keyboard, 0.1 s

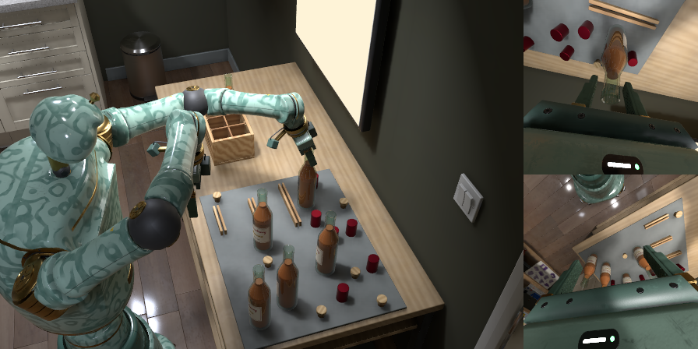R -175 980 949, 0 100 0, -2 0 100, 110. L 129 1121 1240, 33 94 10, -29 0 96, 46. Base. Camera 2161, -1 69 72, 100 1 0

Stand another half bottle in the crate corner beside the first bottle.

-
